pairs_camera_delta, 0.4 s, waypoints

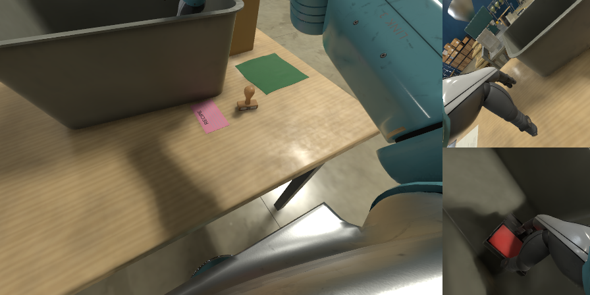R -82 -274 541, 19 77 61, -52 -44 73, 67, tips 16 10 125, 20 92 127, 4 91 126. L -435 -30 214, 0 57 82, 45 73 -51, 96, tips 15 12 123, 21 -106 124, 4 -106 125. Head -27 55. Camera 401, 0 -57 -82

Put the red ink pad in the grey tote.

R: position x=+9 y=+25 z=+28 rotation rx=-1.7 ry=+5.4 rz=+2.7 grip=-15 thumb thumb_x=+2 thumb_y=+32 thumb_z=-6 index index_x=+1 index_y=-14 index_z=+1 middle middle_x=+0 middle_y=-19 middle_z=-2 | L: position x=+0 y=+1 z=+0
